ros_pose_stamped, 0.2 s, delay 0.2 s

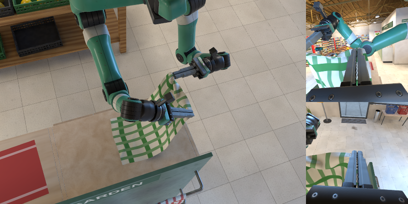R 445 64 1540, 3 87 -50, 100 -4 -1, 2. L 272 71 1521, 22 -95 22, -97 -22 0, 2. Base. Camera 810 -250 2488, -41 19 -89, 27 96 8
right_pose: {position: {x: 0.4455, y: 0.0637, z: 1.5399}, orientation: {x: -0.625, y: -0.600, z: -0.359, w: 0.349}}
right_gripper: {position: 0.0017}
left_pose: {position: {x: 0.2720, y: 0.0706, z: 1.5206}, orientation: {x: 0.491, y: -0.389, z: 0.609, w: 0.486}}
left_gripper: {position: 0.0020}
base: {forward: 0.0000, left: 0.0000, turn_left: 0.000}

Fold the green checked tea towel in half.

right_pose: {position: {x: 0.4546, y: 0.0493, z: 1.6519}, orientation: {x: -0.625, y: -0.568, z: -0.395, w: 0.360}}
right_gripper: {position: 0.0014}
left_pose: {position: {x: 0.2852, y: 0.0570, z: 1.6329}, orientation: {x: 0.479, y: -0.496, z: 0.503, w: 0.521}}
left_gripper: {position: 0.0021}
base: {forward: 0.0000, left: 0.0002, turn_left: 0.000}
